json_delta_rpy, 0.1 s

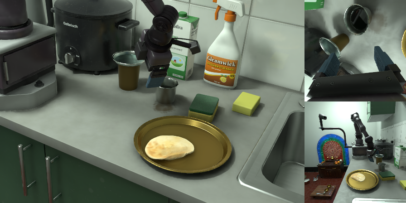R 353 139 116, -36 31 -88, 67 -57 -47, 90. Camera 806 -708 552, -40 78 -49, 87 49 6

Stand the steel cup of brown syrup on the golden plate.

{"arm": {"position": {"x": 6.1, "y": 3.5, "z": -3.7}, "rotation": {"roll": -2.4, "pitch": -2.8, "yaw": 0.1}}}
